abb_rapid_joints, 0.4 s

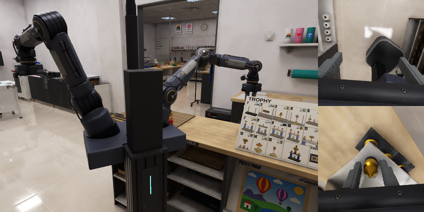R joints 75 36 -56 58 40 81 -116, -47 -741 1058, 0 1 -100, -7 -100 -1, 37. L joints 10 -11 -17 100 -21 81 4, 277 439 1184, 0 0 -100, 50 -86 0, 110. Torso joints 590. Base. Camera -874 255 1361, 88 -40 -27, -41 -91 0
T_ROB_R: MoveAbsJ [75.3,36.3,-55.9,58.2,39.6,81.1,-116.4], vmax, fine, tool0;
T_ROB_R: g_MoveTo 36.7;
T_ROB_L: MoveAbsJ [10.3,-10.5,-17.4,100.2,-21.1,80.7,4.2], vmax, fine, tool0;
T_ROB_L: g_MoveTo 110.0;
Set_torso [590.1];
Set_base [0.0,0.0,0.0];

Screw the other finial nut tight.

T_ROB_R: MoveAbsJ [76.8,35.0,-52.0,58.6,37.1,80.0,-138.6], vmax, fine, tool0;
T_ROB_R: g_MoveTo 0.0;
T_ROB_L: MoveAbsJ [10.3,-10.5,-17.4,100.2,-21.1,80.6,4.2], vmax, fine, tool0;
